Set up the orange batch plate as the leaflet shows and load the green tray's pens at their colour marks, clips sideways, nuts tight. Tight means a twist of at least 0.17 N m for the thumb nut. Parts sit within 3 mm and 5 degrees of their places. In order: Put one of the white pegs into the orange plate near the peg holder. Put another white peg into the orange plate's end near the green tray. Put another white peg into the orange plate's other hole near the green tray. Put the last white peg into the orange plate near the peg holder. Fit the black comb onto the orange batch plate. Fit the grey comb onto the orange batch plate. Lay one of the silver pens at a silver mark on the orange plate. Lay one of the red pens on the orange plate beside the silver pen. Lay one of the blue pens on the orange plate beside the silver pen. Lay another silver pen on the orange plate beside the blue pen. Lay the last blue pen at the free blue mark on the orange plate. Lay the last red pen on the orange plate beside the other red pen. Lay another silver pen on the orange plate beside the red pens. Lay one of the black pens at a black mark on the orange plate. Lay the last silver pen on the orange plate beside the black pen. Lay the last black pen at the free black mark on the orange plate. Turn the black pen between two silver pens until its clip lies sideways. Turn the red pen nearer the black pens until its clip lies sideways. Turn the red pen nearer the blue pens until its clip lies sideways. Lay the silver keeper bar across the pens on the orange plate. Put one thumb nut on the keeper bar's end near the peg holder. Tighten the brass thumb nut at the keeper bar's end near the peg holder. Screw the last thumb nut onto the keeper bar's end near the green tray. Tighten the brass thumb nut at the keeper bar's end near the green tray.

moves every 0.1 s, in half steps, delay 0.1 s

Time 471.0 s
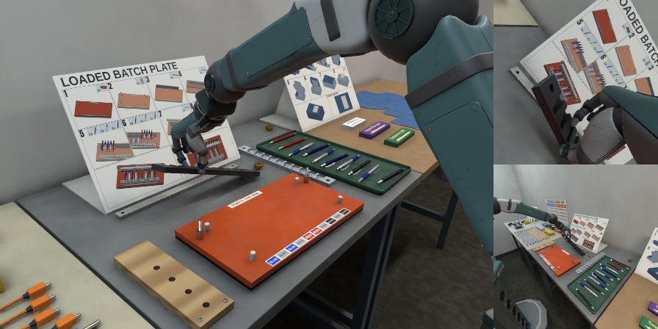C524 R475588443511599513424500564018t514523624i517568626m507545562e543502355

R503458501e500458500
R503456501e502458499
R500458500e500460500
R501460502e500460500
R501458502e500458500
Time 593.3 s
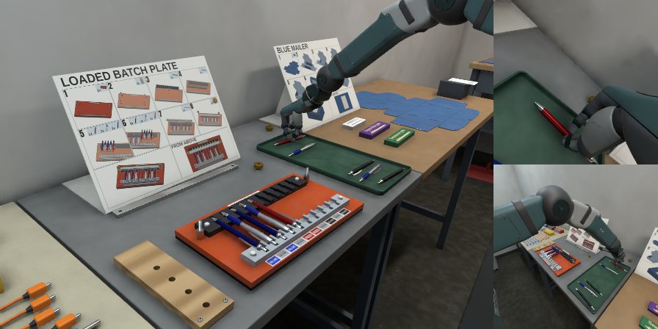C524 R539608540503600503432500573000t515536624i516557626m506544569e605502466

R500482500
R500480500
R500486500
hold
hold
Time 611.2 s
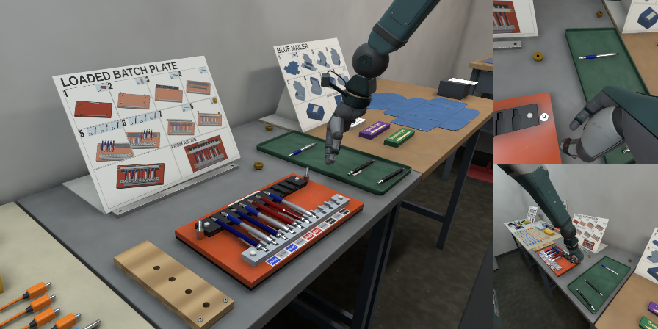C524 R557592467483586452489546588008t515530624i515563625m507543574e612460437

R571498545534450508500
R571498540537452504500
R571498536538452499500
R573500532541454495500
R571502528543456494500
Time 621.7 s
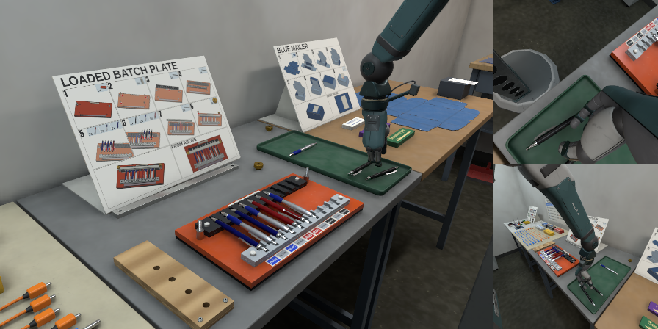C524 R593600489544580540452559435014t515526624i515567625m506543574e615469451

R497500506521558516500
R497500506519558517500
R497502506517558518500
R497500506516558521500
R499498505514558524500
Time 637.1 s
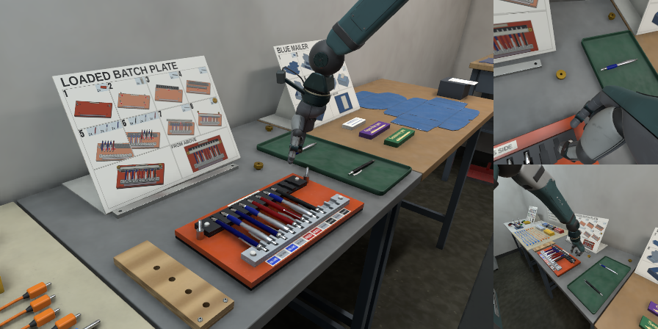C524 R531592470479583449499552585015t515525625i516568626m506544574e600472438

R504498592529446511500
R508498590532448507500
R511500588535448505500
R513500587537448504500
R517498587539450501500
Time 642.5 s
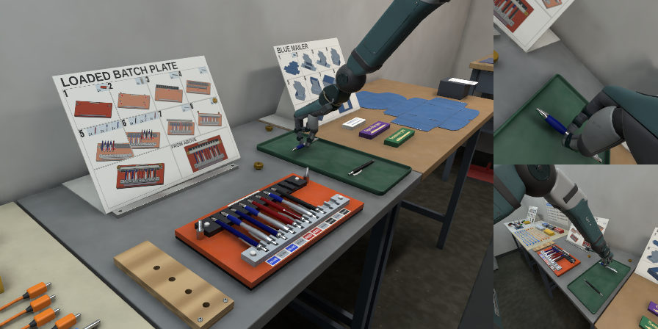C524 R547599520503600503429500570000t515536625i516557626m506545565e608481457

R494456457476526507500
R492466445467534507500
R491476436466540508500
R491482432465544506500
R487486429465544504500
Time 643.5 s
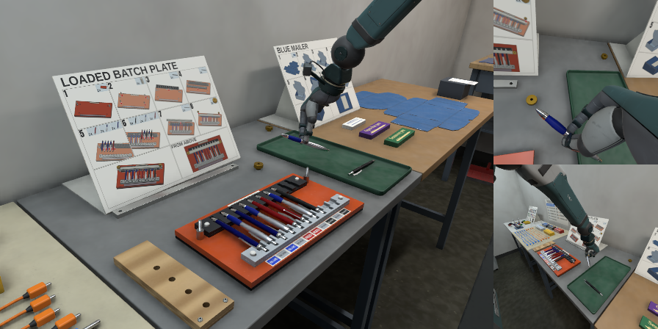C524 R540589485478587456490543590000t515536625i516557626m506545565e606469443

R487502420473548490500
R489500419477550488500
R492500417479550487500
R495500415481550483500
R498502416485548481500
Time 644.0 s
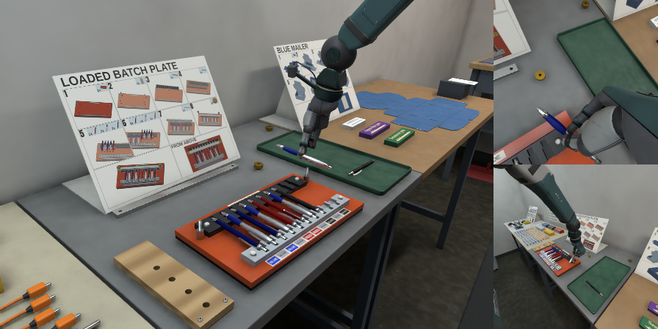C524 R537589462464580451534560573000t516536625i516557626m506545565e602467433

R498514423490536483500
R496528433495522487500
R496536452
R496532468499498498500
R498520485
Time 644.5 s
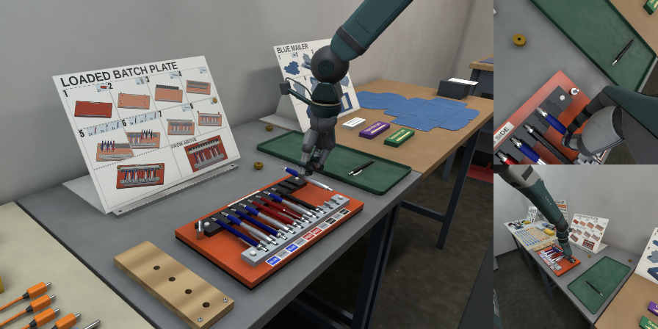C524 R536595445462581455556559558000t516536625i516557626m506545565e596470427

hold
hold
hold
R500512500498502497500
R500524500498504492500
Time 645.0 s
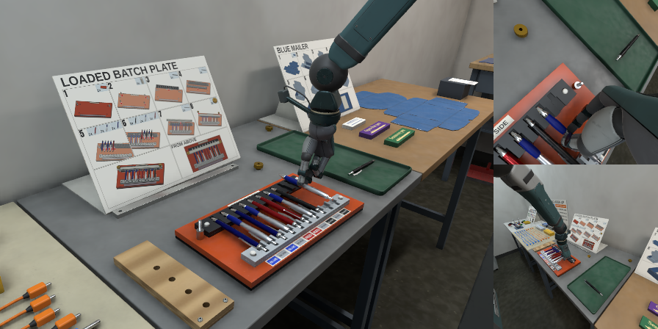C524 R536598444463581454556559558000t516536625i516557626m506545565e595471427

R500526500
R500520500499502498500t501506498i500494498
R500512500t500502499i500498499
Rt500499500i500501500
Rt500497500i500503500
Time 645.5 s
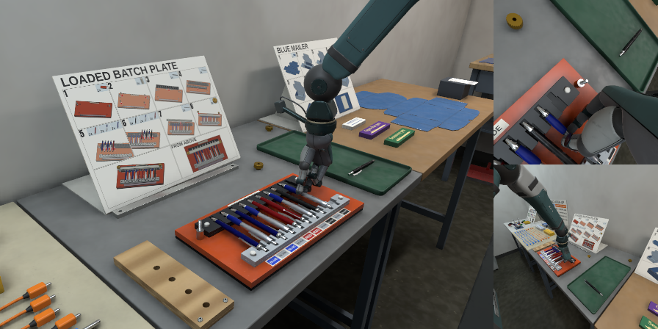C524 R536603444465581454559558557001t516535625i516558626m506545565e593475428

Rt500495500i500505500
Rt500494500i499507500m500500502
Rt500497500i499507500m500499506
Ri499507500m500500505
Ri499506500m500501504
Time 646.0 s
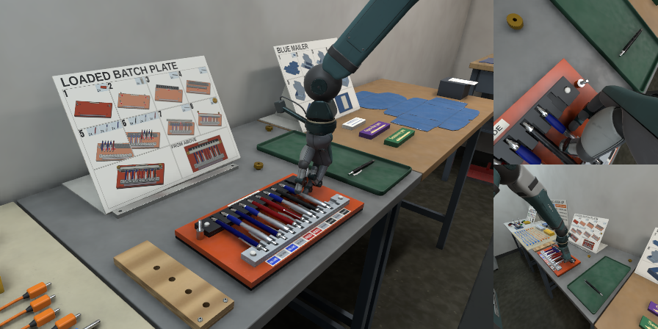C524 R536602444465581454559558557009t516530625i516562625m507545570e593475428

Rm500500502
Ri499505501m500500502
hold
Ri498505501m500500502
R502496499t499496500i498510501
R505474504499502498500i498511501
R510452513500500500500t500497500i499510501m500499501
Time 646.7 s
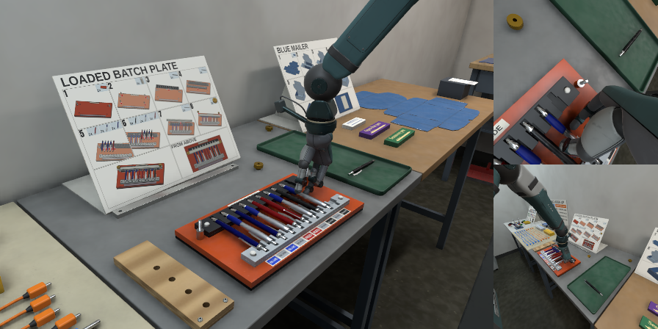C524 R536601444465581454559558557013t515528625i515568625m507545573e594473428

R514442529502488508500i501500500
R519444542503472514500i501495500
R526466554508458518500
R530488561514448520500
R534498564517444518500
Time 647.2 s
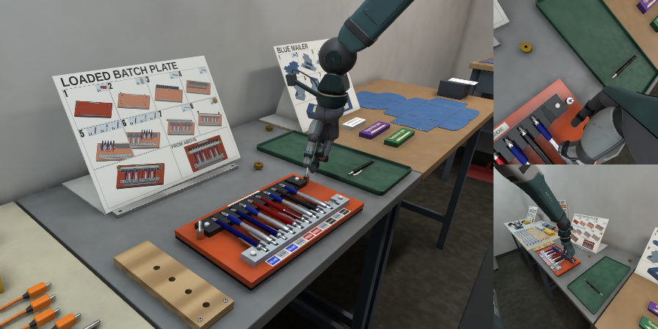C524 R542589454467580449537560571015t515526625i515569626m507544574e604464432

R536500563522444518500i500499500
R537500562525444516500
R538498559528444512500
R541498555530444508500
R541498552533446506500
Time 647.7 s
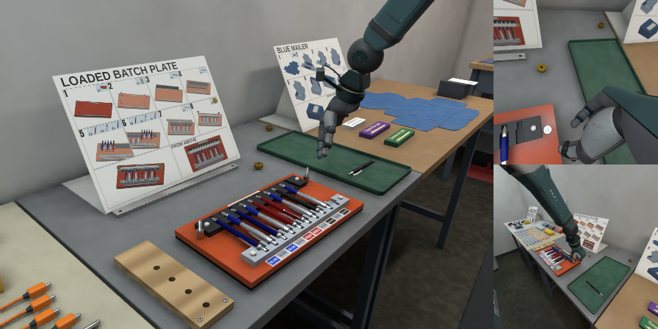C524 R551589471482587454486544589015t515526625i515568626m507544574e612461438

R542498550534448504500
R543498547537448500500
R545498543537450497500
R546500541540452493500
R547504542542454492500
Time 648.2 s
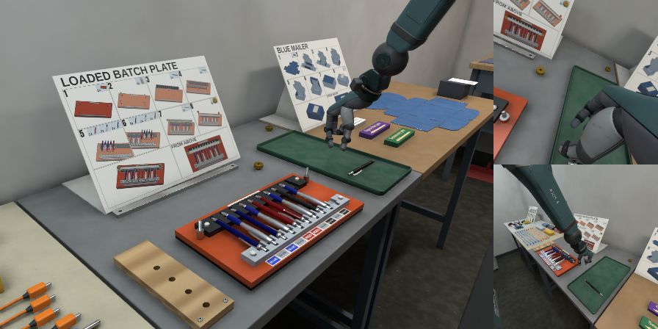C524 R563589484498598481443515581015t515526625i515568626m507544574e618459441

R547510542541460491500
R545530543527478491500
R540550546511498496500
R532550540503506498500
R523538528502506499500
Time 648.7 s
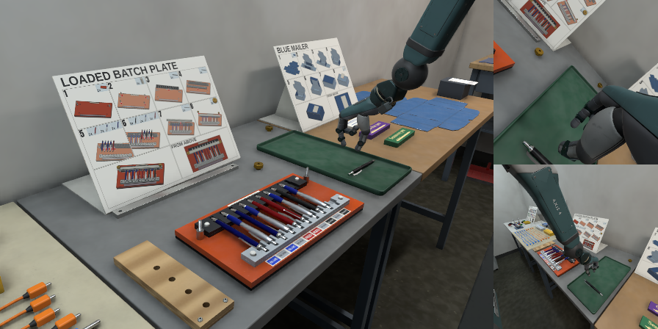C524 R575597497506600506427500569015t515526625i515568626m507544574e619465450

R513520515
R506506506500502500500
hold
hold
R508500507498510504500
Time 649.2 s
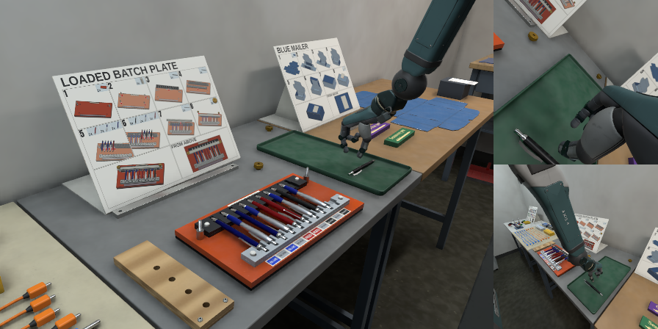C524 R577601500506600506429500570015t515526625i515568626m507544574e618467452

R515500510495518507500
R511500507496512505500
R504500502498504501500
hold
hold
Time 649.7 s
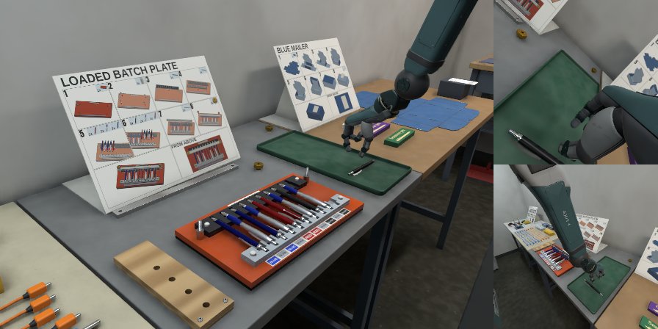C524 R579601501503600503435500576015t515526625i515568626m507544574e620467453

R514510488
R526520476
R529524470
R526526474
R518528483
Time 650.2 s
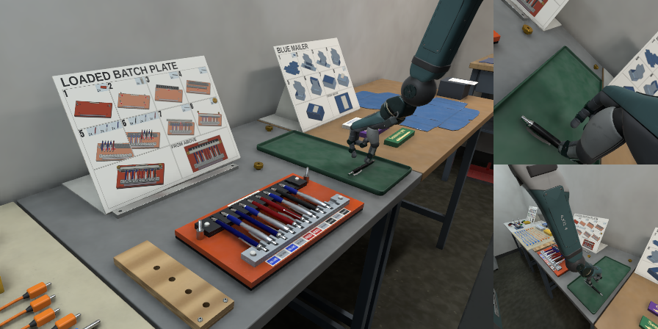C524 R584605496503600503435500576015t515526625i515568626m507544574e619468454

R508526493500500500500
R502516499
hold
R500504500
hold
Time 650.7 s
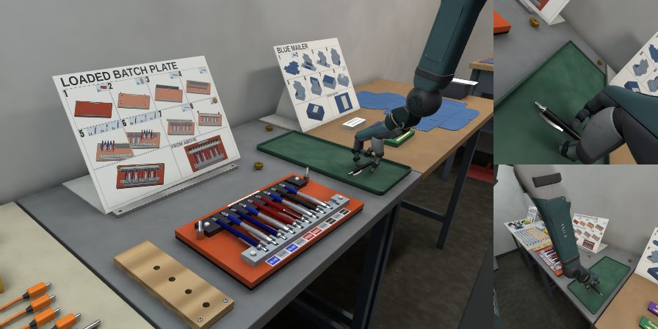C524 R585609494504600503435500576015t515526625i515568625m507544574e618471456

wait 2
R500502500t500506500i500495500
hold
Rt500507500i500494500
Rt500507499i501493499
Rt500508499i501493500
Rt500508499i501494500
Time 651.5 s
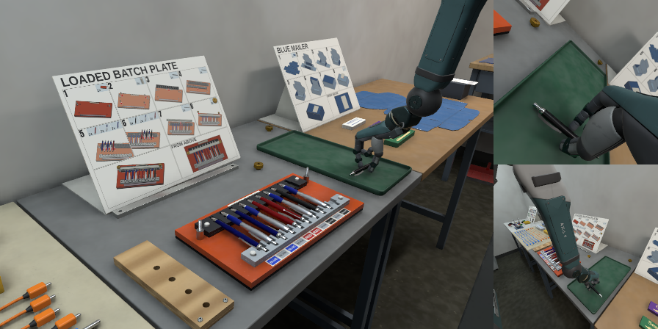C524 R586609494504600503435500576007t515530625i516560626m507544574e618470456

Ri500495500
Ri500495500
Rt501504498i501496498m500500499
Rt501505498i501496498m500500497
hold
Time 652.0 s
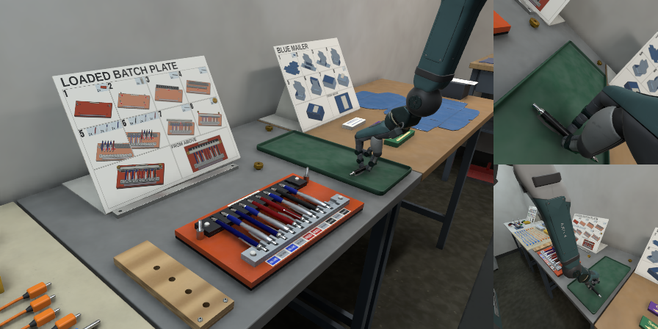C524 R585609495503600503435500576000t515535624i516557626m507544572e618471456

Rt500504499m500500497
R501500497m500500497
R502498499
R500494500
R500488500
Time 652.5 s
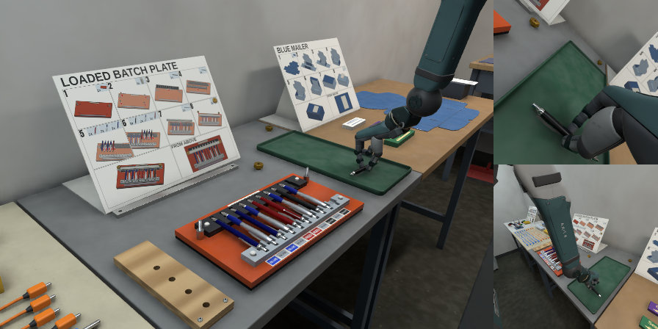C524 R586608494504600503435500576000t515535624i516557626m507544569e618470456

R500484500
R500482500
R500482500
R500488500
hold
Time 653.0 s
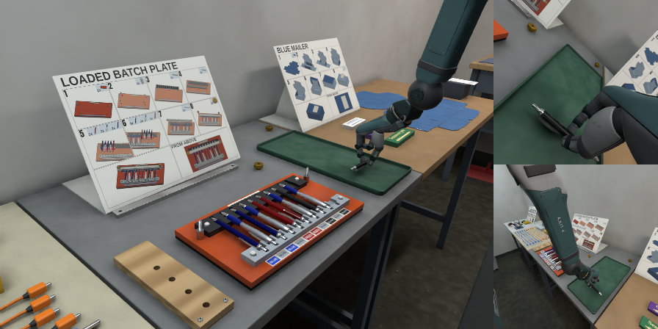C524 R586604494504600503435500576000t515535624i516557626m507544569e620467454

hold
R498496501500490491500
R497494499499478482500
R496490500500470475500
R496488500499462470500
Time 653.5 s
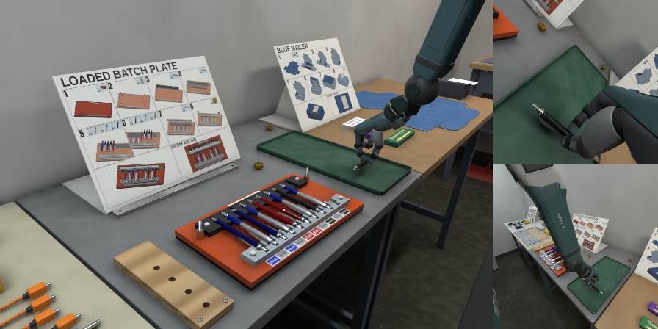C524 R586603495515599504426508566000t515535624i516557626m507544569e620465452

R495488499498456469500
R494490497497454470500
R495494499497452470500
R496498500495452471500
R496500498493452472500
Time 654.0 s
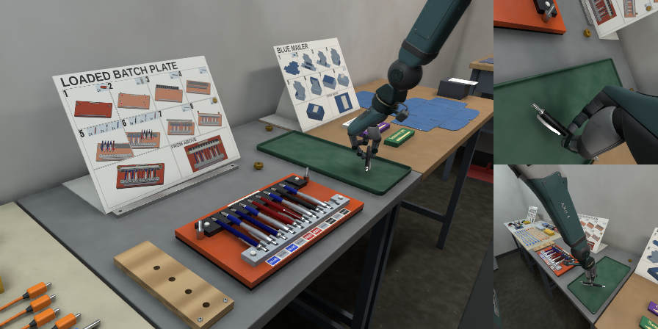C524 R585601495538591514410533529000t515535624i516557626m507544569e619465450

R496500498492450474500
R496502498492450474500
R498502497491450475500
R499500498490450478500
R499500498488448479500
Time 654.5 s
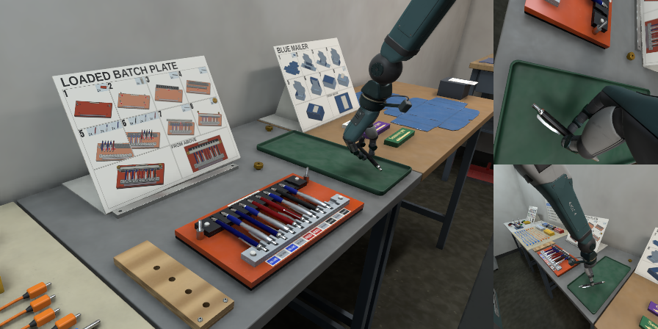C524 R585601495549582530420555479000t515535624i516557626m507544569e615468451

R501500497486448480500
R501500497486448483500
R501502497484448484500
R500500500482450485500
R503500501481450488500
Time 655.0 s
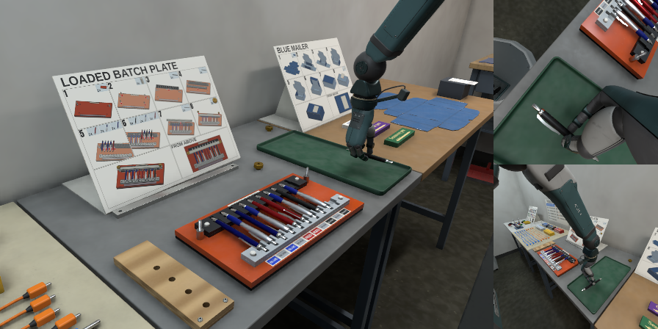C524 R585601494545580540446560440000t515535624i516557626m507544569e612472453

R502500499480450489500
R502500499478450490500
R500500500476448491500
R501498502475450493500
R503498501474452494500
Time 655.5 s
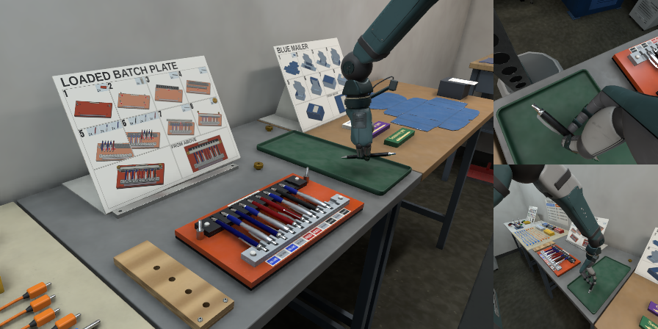C524 R585600495530586541492545411000t515535624i516557626m507544569e609478455

R503498501472452495500
R501500502469452497500
R501500502468452500500
R501502502467454503500
R501506502467458503500
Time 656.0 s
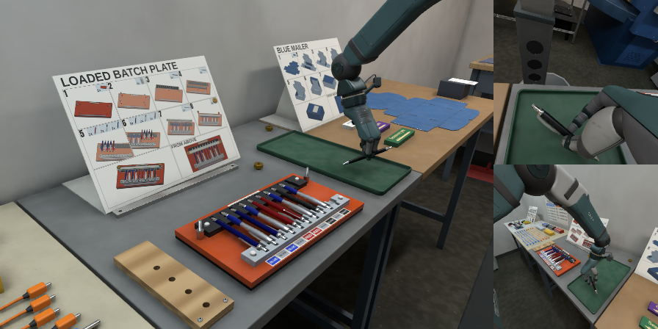C524 R586601495517595526530520407000t515535624i516557626m507544569e607485459

R499508503465460504500
R498516504471466505500
R499524503477474504500
R500530500488486502500
R500532500t500503499i500497499
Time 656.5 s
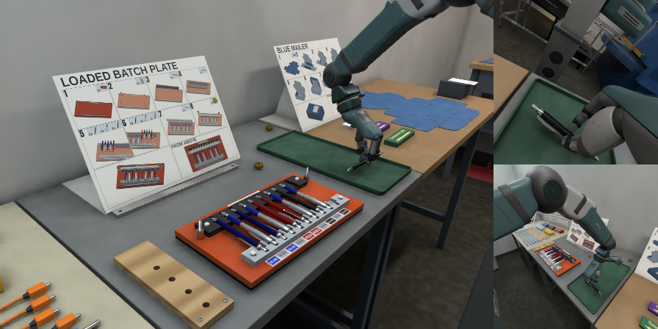C524 R585606495509599506554500416000t515535624i516557626m507544569e605495464

R500520500500500500500t500501500i500499500
Rt500499500i500501500
Rt500497500i500503500
Rt500495500i500505500
hold
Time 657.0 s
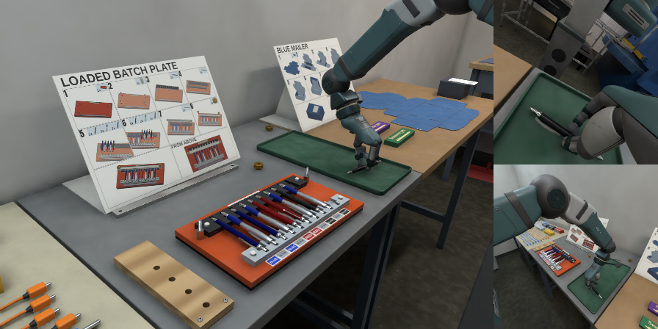C524 R585609495509599506554500416006t515531624i516561626m507544569e605497464

Rt500498500i499504500m500500501
Rm500500502
hold
Rm500500502
Rm499500502
Rm499500502
Rm500500502
R500496500m500500502
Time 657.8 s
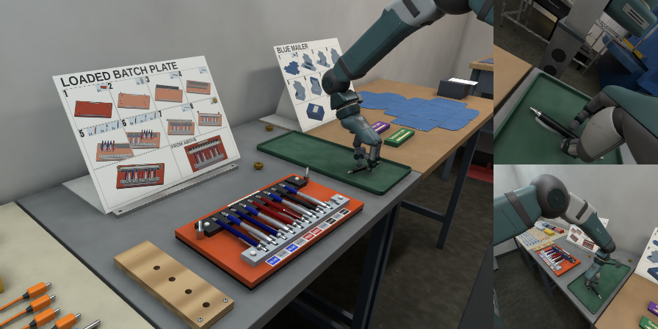C524 R585609495509599506554500416009t515530624i515564626m506544573e605497464

R499478498506506499500
R499462498514514497500t500496500i500504500
R497464499523524496500
R497474499531536494500
R496482500535544494500
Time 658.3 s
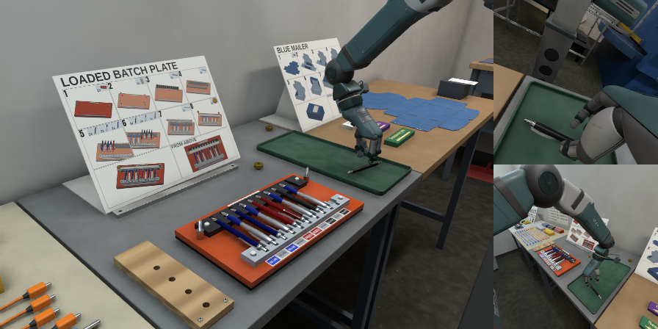C524 R585601495514597520538513409014t515526624i515567626m506544574e607488461

R496486500536548495500
R496492500536550498500
R497498502532550500500
R498502504531552503500
R496502505530552504500
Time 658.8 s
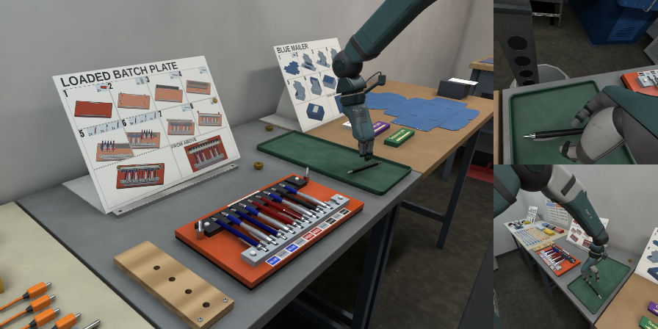C524 R584599496530587540494543410015t515526624i515568626m506544574e608480456

R498502504526554506500
R499502505526554508500
R497502506524554509500
R497500506522556510500
R497500506521556513500
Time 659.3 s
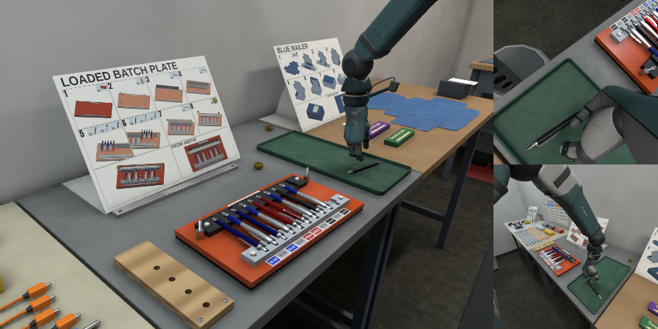C524 R583600497545580539450559437015t515526624i515568626m506544574e611475454

R499500505520556514500
R499500505518556515500
R497500506517556518500
R497500506515556519500
R499500505512556521500
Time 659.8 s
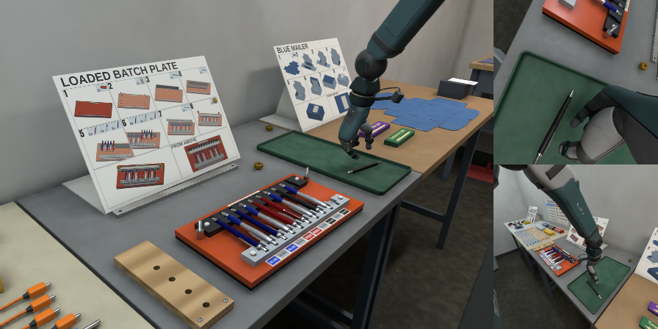C524 R583600499550583524417554488015t515526624i515568626m506544574e614470453

R499500505513554523500
R499500505512554525500
R500500504510554526500
R501498506507554528500
R501498506505554529500
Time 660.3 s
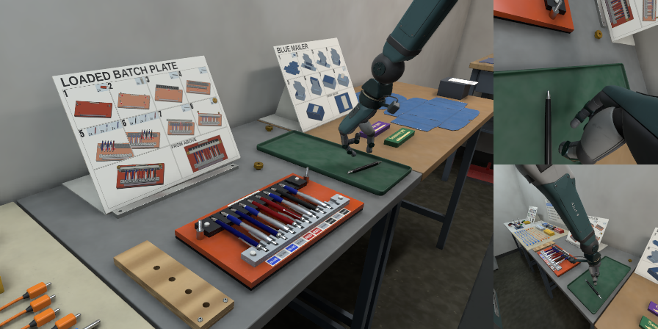C524 R582600500537593508413531537015t515526624i515568626m506544574e618467452

R503500505506552531500
R503500505504550532500
R503500505503548533500
R502500503503542530500
R502500503501534527500
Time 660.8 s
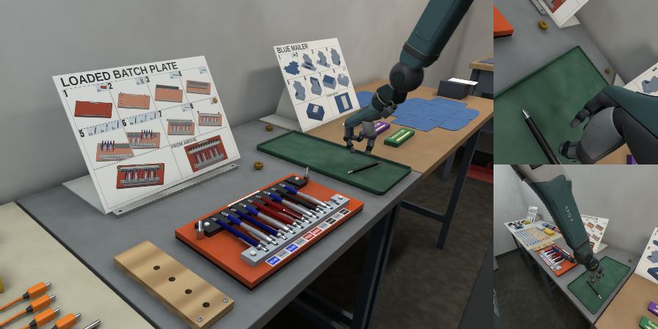C524 R582600501513599501430508571015t515526624i515568626m506544574e620466453

R504502502500528521500
R503502501500520516500
R501500502500510509500
hold
hold
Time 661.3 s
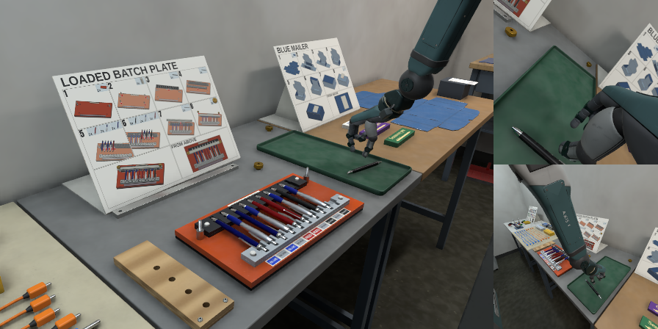C524 R582601501500600500441500581015t515526624i515568626m506544574e621466454

R510510485
R521520472
R525526467
R523528471
R515528482
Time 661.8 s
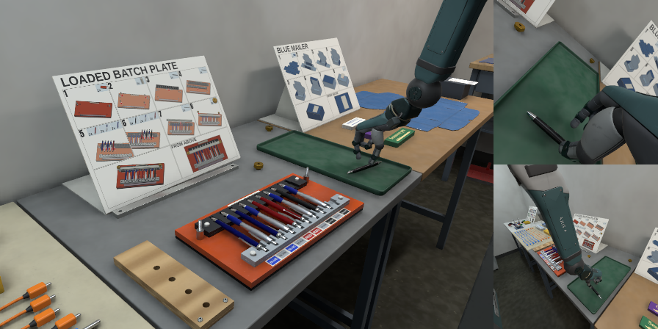C524 R586606495500600500441500581015t515526624i515568626m506544574e620468455

R505526493
R501516497
hold
R500504500500500500500
hold
hold
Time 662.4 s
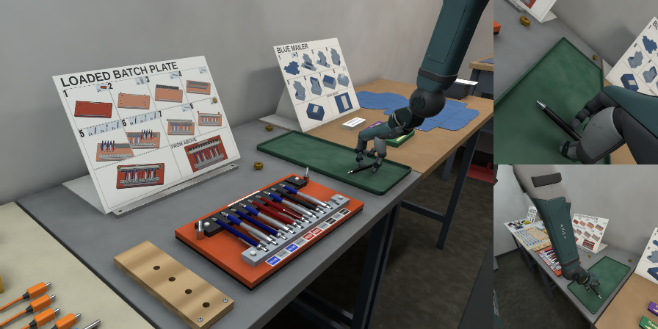C524 R587609494500600501441500581015t515526624i515567625m506544574e619471457

hold
Rt500506500i500495500
hold
Rt500506500i500494500
Rt500505500i500493500
Rt500504500i501492499
Rt500504500i501491499
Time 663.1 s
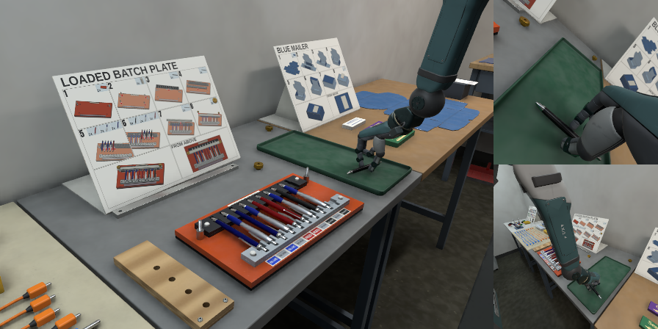C524 R587609495500600501441499581005t515534624i515564627m506544574e619470457

Rt500504500i501490499
Rt500504500i501490499
Rt500505500i502488498
Rt500505500
Rt500502499
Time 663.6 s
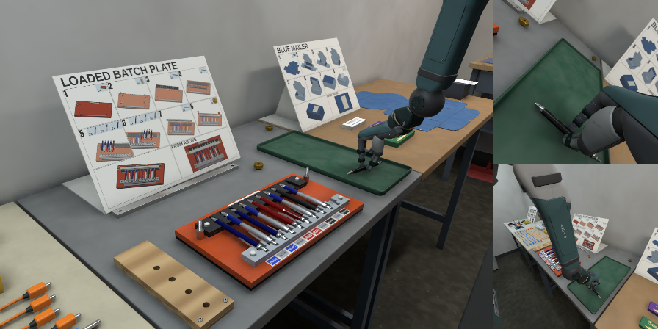C524 R587608495500600501441499581000t515538625i515560627m506544574e619470457

Rt501504498i502489497m500500498
Rm500500497
R502504496m500500497
R502502496t500504499m500500497
R502500496
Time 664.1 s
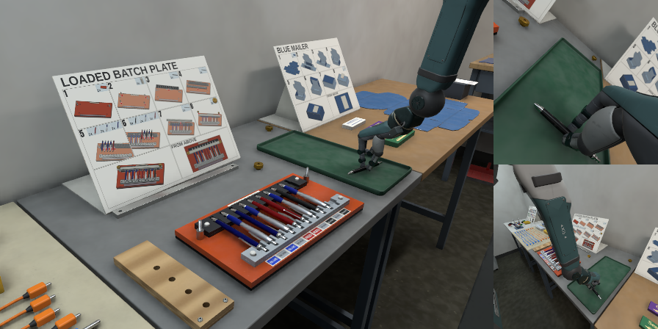C524 R587608495500600501441499581000t515538624i516559627m506544571e619470457

R501496497
R500490500
R500486500
R500482500
R500480500
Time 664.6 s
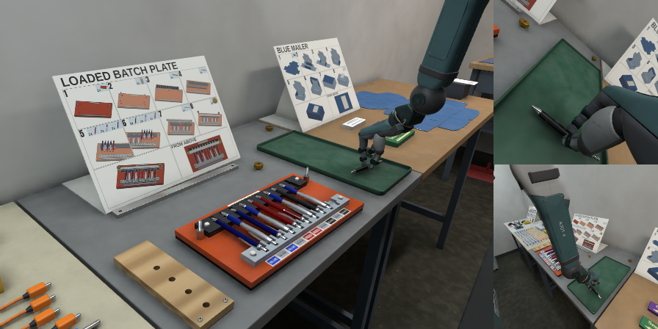C524 R587606494500600500441500581000t515536625i516557627m506544569e620468455

hold
hold
hold
R500476500
R498454497497502502500
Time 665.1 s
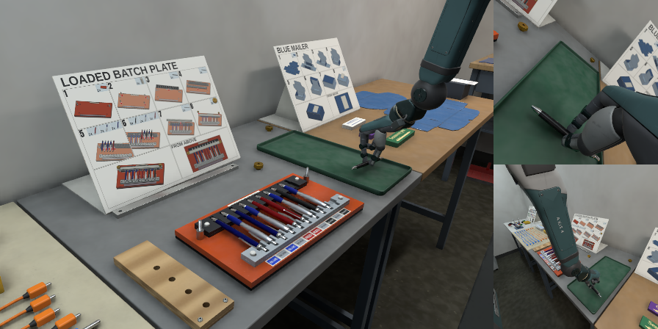C524 R587604494500600500441500581000t515536625i516557627m506544569e622465453

R485448486487514505500t501506498i500493498m500500499
R470454471474526510500
R459464461467534512500
R455474457463540512500
R452482456462542510500
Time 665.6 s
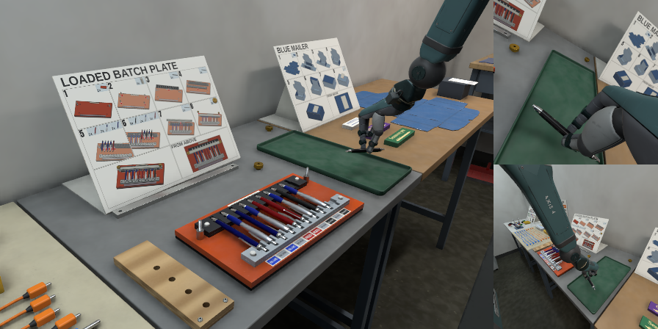C524 R580592487491598481458513590000t515536625i516557627m506544569e624457443

R447488456463544507500
R445494455465546504500
R446500453466546501500
R445502451468548500500
R445502448470548496500
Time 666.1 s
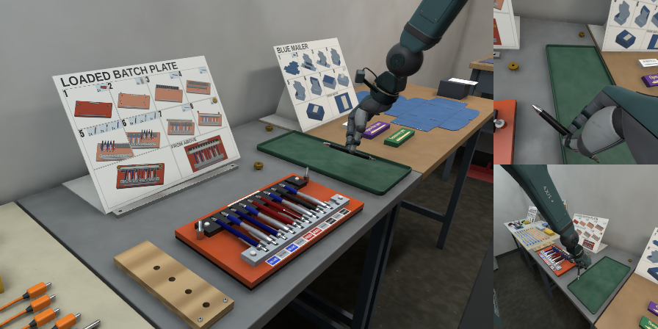C524 R566590474473587458497543590000t515536625i516557627m506544569e617458438

R446500446473548493500
R446500441473550490500
R447500436476552486500
R449502435479550484500
R454514439487538485500
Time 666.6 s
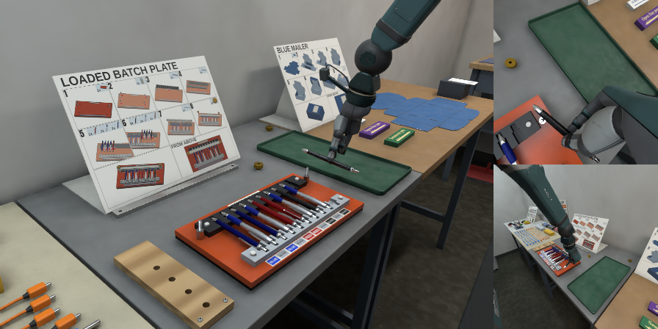C524 R551590458460579454541560568000t515536625i516557627m506544569e608461432

R458526446491526489500
R467534461496512493500
R477534476499500498500
R491522489
R498506497
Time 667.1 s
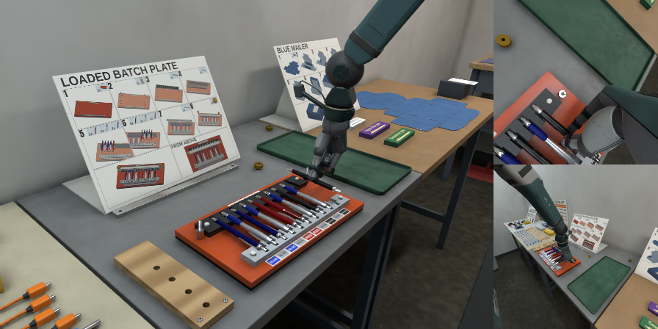C524 R542597447459580456555560558000t515536625i516557627m506544569e599467429

hold
hold
R501514502499500498500
R501526502498502497500
R501526502498502497500
